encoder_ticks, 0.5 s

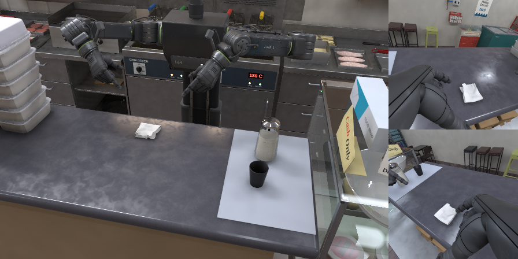R joints 109 52 -88 85 -54 68 -145, 545 -154 1362, -36 63 -69, 93 30 -21, 61, tips 12 -11 103, 12 89 103, 5 37 62, -8 33 56, -18 33 50. L joints 111 51 -90 103 102 -51 75, 544 77 1362, -11 -74 -66, -99 0 16, 61, tips 13 10 103, 13 -89 104, 6 -37 62, -8 -33 56, -18 -33 50. Torso joints 877. Camera 1473 297 1900, -78 -17 -60, -21 98 1
3283,2640,1047,3012,1438,2818,398,61,12,-11,103,12,89,103,5,37,62,-8,33,56,-18,33,50,3313,2623,1020,3217,3209,1466,2906,61,13,10,103,13,-89,104,6,-37,62,-8,-33,56,-18,-33,50,877

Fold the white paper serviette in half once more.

done
